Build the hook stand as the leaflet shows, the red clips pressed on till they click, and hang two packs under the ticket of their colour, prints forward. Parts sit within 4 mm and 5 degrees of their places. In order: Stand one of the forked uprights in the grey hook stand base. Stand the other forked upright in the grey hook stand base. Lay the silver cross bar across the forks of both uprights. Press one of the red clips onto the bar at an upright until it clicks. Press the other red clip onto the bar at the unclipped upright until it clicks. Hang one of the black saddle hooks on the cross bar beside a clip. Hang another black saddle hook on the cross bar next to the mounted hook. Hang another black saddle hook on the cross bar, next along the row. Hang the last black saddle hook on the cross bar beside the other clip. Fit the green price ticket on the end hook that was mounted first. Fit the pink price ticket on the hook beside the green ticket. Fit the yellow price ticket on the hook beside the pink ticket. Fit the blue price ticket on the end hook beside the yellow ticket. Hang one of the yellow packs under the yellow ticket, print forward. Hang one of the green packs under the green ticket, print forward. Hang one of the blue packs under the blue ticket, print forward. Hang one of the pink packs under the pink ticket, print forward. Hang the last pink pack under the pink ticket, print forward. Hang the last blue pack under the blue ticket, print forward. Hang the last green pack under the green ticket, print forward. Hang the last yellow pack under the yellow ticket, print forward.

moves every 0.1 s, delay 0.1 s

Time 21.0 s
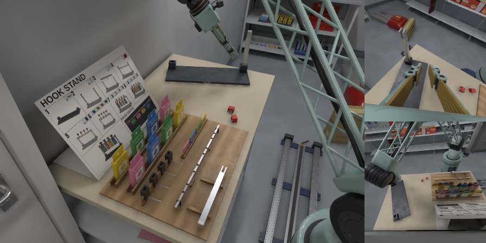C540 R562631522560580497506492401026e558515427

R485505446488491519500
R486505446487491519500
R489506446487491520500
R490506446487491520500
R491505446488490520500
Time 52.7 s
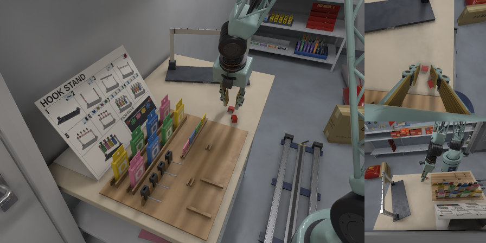C540 R558660467517593534590500456038e574481386

R500514500
R500508500
R500503500
hold
R500500500500500500479
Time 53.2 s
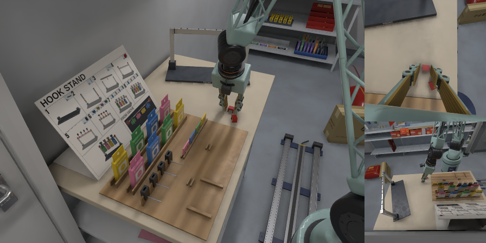C540 R558665467517593534590500456038e572483388

hold
hold
hold
hold
hold
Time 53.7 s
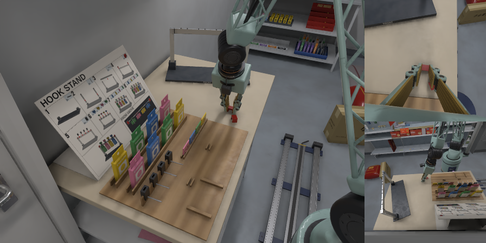C540 R558665467517593534590500456024e572483389

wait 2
R500494500500500500490
R500486500
R497473503500498500500
R494464509500495500500
R488460516499490500500
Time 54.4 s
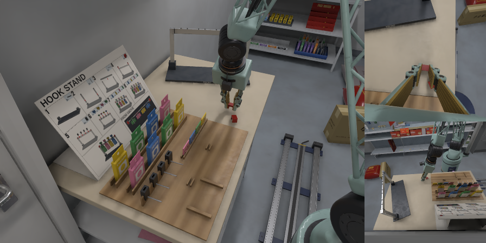C540 R557654469515593535591500459024e576479381

R484462523500484500500
R482468527500481500500
R482473527501481501500
R482478526501481501500
R482478525501480501500
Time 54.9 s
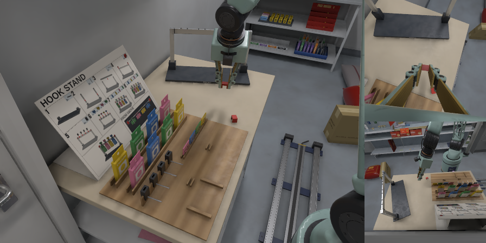C540 R549639480506593536599499487024e582476376

R482479525501480501500
R482479526501481501500
R481480525501481502500
R481480525501481502500
R481480526501480501500
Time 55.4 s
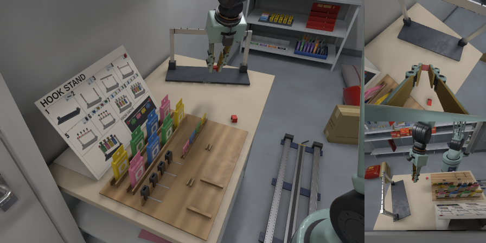C540 R538626495491593535596500526024e584476379

R480479526501479501500
R479478528501479501500
R477479532501477502500
R474480536501475502500
R472482539501473502500
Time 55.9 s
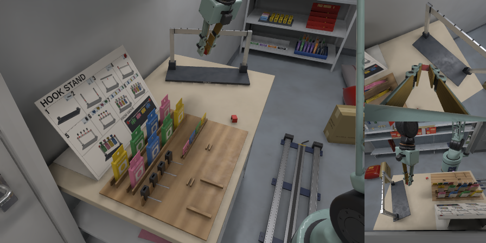C540 R526615511478593528577500563024e583481390

R471483542501472502500
R471487544501472502500
R471489544501473503500
R471491543501474503500
R473492541501475503500
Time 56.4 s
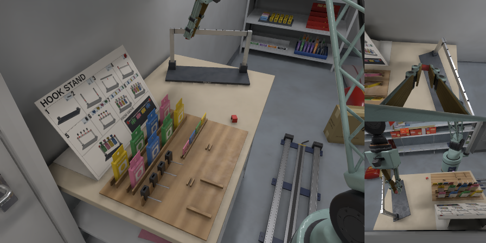C540 R513607532468594514541500591024e577498415

R475494538501479502500
R476495537501484503500
R477497535501488502500
R481499530501493502500
R485501523501497502500
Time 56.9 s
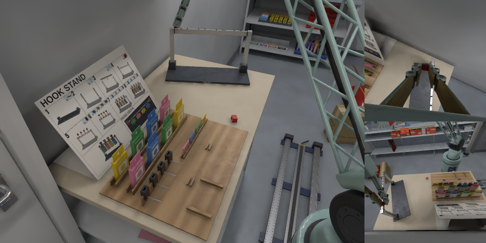C540 R499603552464593502508501600024e568523439

R492504514
R497507507
R500506503
R500504501
hold
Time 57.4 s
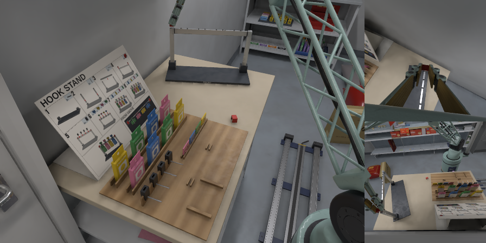C540 R497606557462593502508500600024e567528443

R500501500
hold
hold
hold
hold
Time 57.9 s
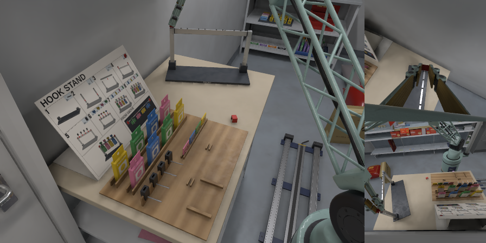C540 R497606557463593503508500600024e567528443

R500503500
R500505500
R500506500
R501505500
R501506500
R500506500
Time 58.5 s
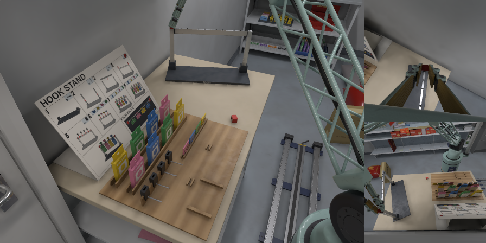C540 R497608557463593503508500600024e567528443

R500506500
R500505500
R500505500
R500505500
hold
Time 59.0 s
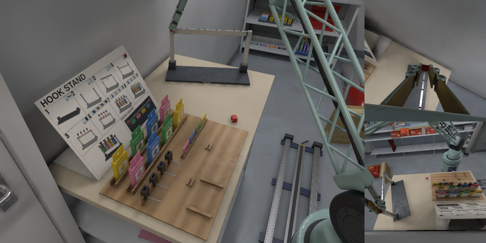C540 R497611557462593503508500600024e567528443

hold
R500500500
hold
hold
hold
hold
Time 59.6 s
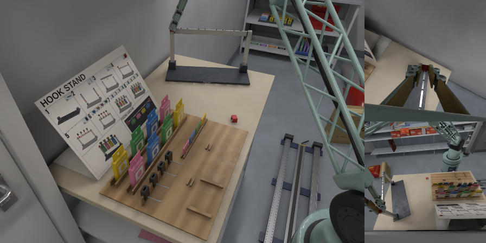C540 R497611557462593503508500600024e567528443

hold
R500501500500500500515
R500500500500500500511
hold
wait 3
R500497500
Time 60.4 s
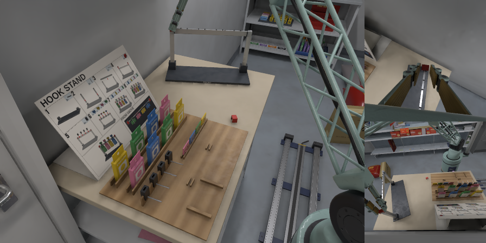C540 R497611557462593503508500600035e567528443

R500492500
R502487498
R505485494
R511486485
R519488474
